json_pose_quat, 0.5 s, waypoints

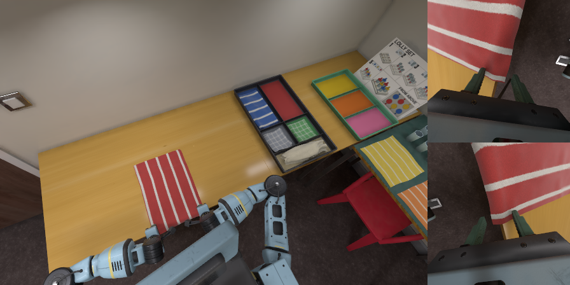R 428 -118 829, 41 0 -91, 91 -1 41, 57. L 428 114 830, 41 0 -91, -91 0 -41, 57. Base. Camera 245 -47 1943, 41 -22 -89, -41 -91 4
{"right": {"position": [0.428, -0.118, 0.829], "rotation": [0.147, 0.693, 0.690, 0.151], "gripper": 0.057}, "left": {"position": [0.428, 0.114, 0.830], "rotation": [0.147, -0.690, 0.693, -0.149], "gripper": 0.057}, "base": [0.000, 0.000, 0.000]}

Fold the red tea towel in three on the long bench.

{"right": {"position": [0.444, -0.118, 0.825], "rotation": [0.202, 0.678, 0.675, 0.206], "gripper": 0.053}, "left": {"position": [0.443, 0.116, 0.825], "rotation": [0.205, -0.675, 0.678, -0.206], "gripper": 0.054}}
